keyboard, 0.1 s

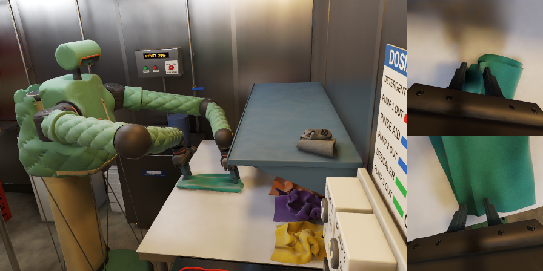R -133 729 1445, 21 98 -7, -30 0 -95, 34. L 98 728 1374, 23 97 -7, -28 0 -96, 35. Base. Camera 1646, -3 34 94, 100 8 0

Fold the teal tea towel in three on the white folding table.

R> d1 z6 L> d1 s1 z6
